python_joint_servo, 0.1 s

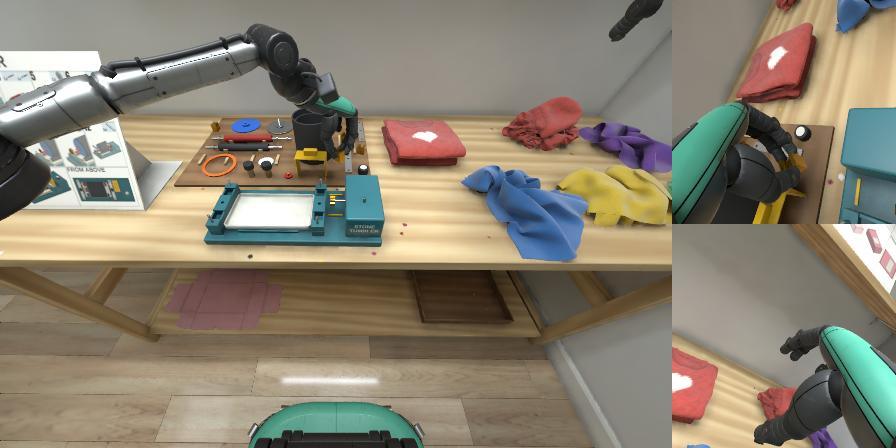R joints 86 61 -24 116 48 -92 38, 572 -326 352, 50 -9 -86, 85 -14 50, 86, tips 15 -4 125, 24 97 126, 6 97 126, -10 40 66, -21 39 59. L joints 110 27 -89 79 93 -54 1, 644 -8 102, 4 -3 -100, -62 78 -5, 10, tips 15 -32 124, 24 -58 125, 6 -57 125, -10 -42 56, -22 -41 51. Torso joints 142. Base. Head 0 34. Camera 202 0 373, 65 0 -76, 0 -100 0
right.servo_j([1.495, 1.062, -0.418, 2.018, 0.836, -1.598, 0.658])
right.gripper.move(0.086)
right.move_thumb(0.015, -0.004, 0.125)
right.move_index(0.024, 0.097, 0.126)
right.move_middle(0.006, 0.097, 0.126)
right.move_ring(-0.010, 0.040, 0.066)
right.move_little(-0.021, 0.039, 0.059)
left.servo_j([1.921, 0.476, -1.558, 1.378, 1.618, -0.941, 0.011])
left.gripper.move(0.010)
left.move_thumb(0.015, -0.032, 0.124)
left.move_index(0.024, -0.058, 0.125)
left.move_middle(0.006, -0.057, 0.125)
left.move_ring(-0.010, -0.042, 0.056)
left.move_little(-0.022, -0.041, 0.051)
torso.move(0.142)
base.move(0.000, 0.000, 0.000)
head.move(0.001, 0.600)

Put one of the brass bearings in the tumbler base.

right.servo_j([1.503, 1.058, -0.421, 2.015, 0.835, -1.603, 0.656])
left.servo_j([1.945, 0.580, -1.524, 1.461, 1.718, -0.999, -0.112])
left.gripper.move(0.000)
left.move_thumb(0.016, -0.043, 0.121)
left.move_index(0.023, -0.054, 0.123)
left.move_middle(0.006, -0.052, 0.123)
left.move_ring(-0.011, -0.042, 0.056)
left.move_little(-0.021, -0.041, 0.051)
torso.move(0.140)
